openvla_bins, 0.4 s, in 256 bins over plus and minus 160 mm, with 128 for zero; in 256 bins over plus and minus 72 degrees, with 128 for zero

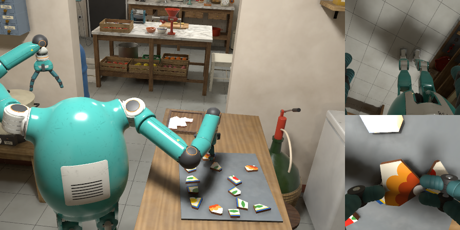R 181 207 1636, -4 89 46, -12 -46 88, 40, tips 0 -30 130, 12 28 131, -12 27 130. L -657 -149 1701, -4 89 46, 95 -11 31, 126, tips 0 75 145, 12 -74 147, -12 -74 147. Base. Camera 993, 4 -89 -46

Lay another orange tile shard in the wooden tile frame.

116 91 190 129 111 120 51 128 128 128 128 128 128 128 128 128 128 128 128 128 128 128 255 128 128 128 128 128 128 128 128 128 128 128 128
